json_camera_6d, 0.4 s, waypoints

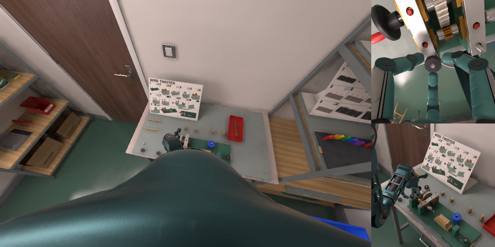R -89 167 822, 0 50 87, 46 77 -44, 35, tips 0 -26 152, 22 13 152, -23 13 152. Base. Camera 919, 0 -50 -87
{"arm": {"position": [-0.089, 0.167, 0.822], "rotation": [0.887, -0.398, 0.233, 0.461, 0.770, -0.441], "gripper": 0.035, "thumb": [0.000, -0.026, 0.152], "index": [0.022, 0.013, 0.152], "middle": [-0.023, 0.013, 0.152]}, "base": [0.000, 0.000, 0.000]}

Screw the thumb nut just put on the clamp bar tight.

{"arm": {"position": [-0.088, 0.167, 0.822], "rotation": [0.446, -0.776, 0.446, 0.895, 0.386, -0.224], "gripper": 0.036, "thumb": [0.000, -0.026, 0.152], "index": [0.022, 0.013, 0.152], "middle": [-0.022, 0.013, 0.152]}, "base": [0.000, 0.000, 0.000]}
